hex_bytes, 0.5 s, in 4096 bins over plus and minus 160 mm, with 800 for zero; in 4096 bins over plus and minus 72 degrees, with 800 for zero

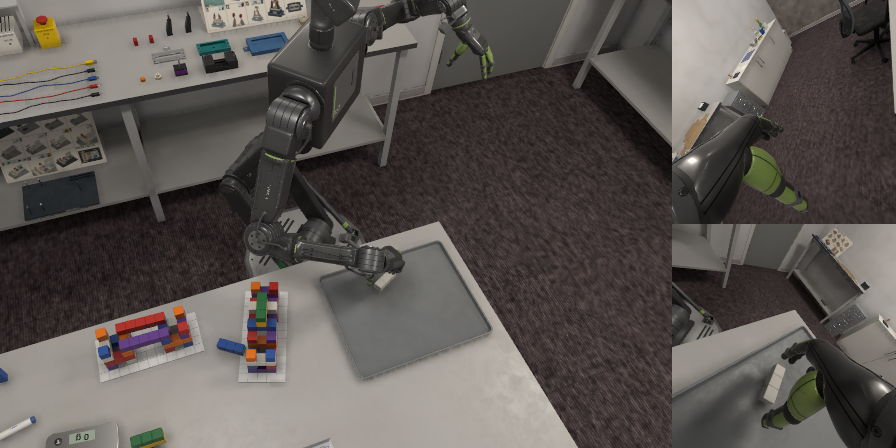R 213 1394 853, -1 100 0, 68 1 73, 87, tips 15 -5 124, 24 97 126, 7 98 125, -10 40 66, -21 39 60. L 473 1103 1419, 0 100 0, -91 0 42, 96, tips 15 12 123, 21 -106 124, 4 -106 125, -13 -107 122, -28 -104 102. Base. Camera 1469, 5 81 59, 100 -6 0

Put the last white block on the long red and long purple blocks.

7A18BA8C68047FD7F918A8008008008008008008008008008008008008008008007FD801801800800800000800800800800800800800800800800800800800800800800800800
